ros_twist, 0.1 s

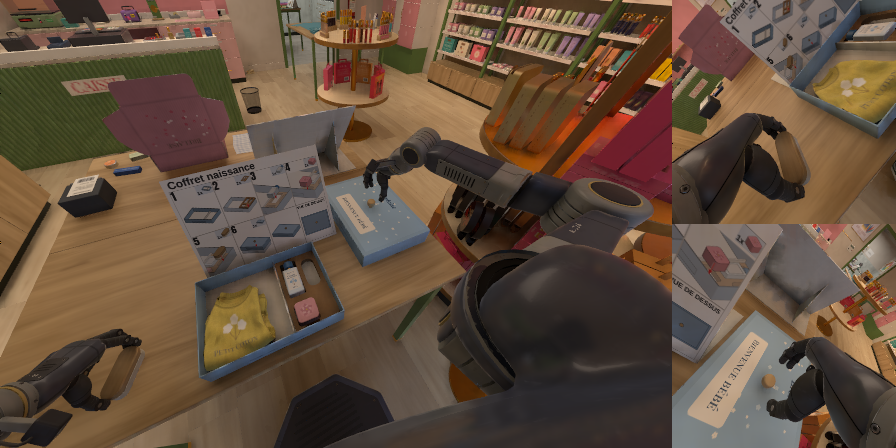R 545 -387 148, 0 0 -100, 100 -2 0, 58, tips 15 10 124, 24 83 125, 6 83 125, -10 41 66, -22 39 60. L 349 314 104, 0 1 -100, -94 34 0, 83, tips 15 1 124, 24 -98 125, 5 -95 125, -10 -41 57, -22 -41 52. Base. Head -26 49. Camera 103 -34 616, 59 -29 -75, -44 -90 0

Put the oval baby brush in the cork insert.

right_twist: {linear: {x: 0.000, y: 0.000, z: 0.000}, angular: {x: 0.00, y: 0.00, z: 0.00}}
right_gripper: {position: 0.057}
right_thumb: {thumb_x: 0.000, thumb_y: 0.000, thumb_z: 0.000}
right_index: {index_x: 0.000, index_y: 0.000, index_z: 0.000}
right_middle: {middle_x: 0.000, middle_y: 0.000, middle_z: 0.000}
right_ring: {ring_x: 0.000, ring_y: 0.000, ring_z: 0.000}
right_little: {little_x: 0.000, little_y: 0.000, little_z: 0.000}
left_twist: {linear: {x: 0.049, y: -0.195, z: 0.043}, angular: {x: 0.02, y: 0.01, z: 0.14}}
left_gripper: {position: 0.068}
left_thumb: {thumb_x: 0.000, thumb_y: 0.000, thumb_z: 0.000}
left_index: {index_x: 0.000, index_y: 0.000, index_z: 0.000}
left_middle: {middle_x: 0.000, middle_y: 0.000, middle_z: 0.000}
left_ring: {ring_x: -0.009, ring_y: -0.011, ring_z: -0.009}
left_little: {little_x: 0.000, little_y: 0.000, little_z: 0.000}
cmd_vel: {linear: {x: 0.000, y: 0.000}, angular: {z: 0.00}}
head: {pan: 0.00, tilt: 0.00}
